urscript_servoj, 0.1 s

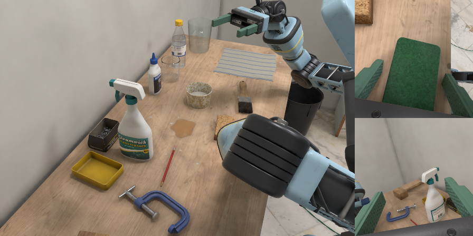R joints 81 47 -11 110 -76 56 -16, 538 -215 1234, 48 88 0, 88 -48 0, 90. L joints 153 15 -134 121 -43 12 -36, 385 -38 907, -6 -61 -79, -100 9 1, 88. Torso joints 380. Camera 354 660 1594, 28 -73 -62, -93 -37 0
servoj([1.4222, 0.8245, -0.1866, 1.9249, -1.3214, 0.9810, -0.2878]) # right
rq_move(47) # right
servoj([2.6623, 0.2610, -2.3334, 2.1084, -0.7448, 0.2017, -0.6334]) # left
rq_move(50) # left
set_torso([0.380])

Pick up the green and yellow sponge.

servoj([2.6546, 0.2438, -2.3409, 2.1023, -0.7480, 0.1834, -0.6291]) # left
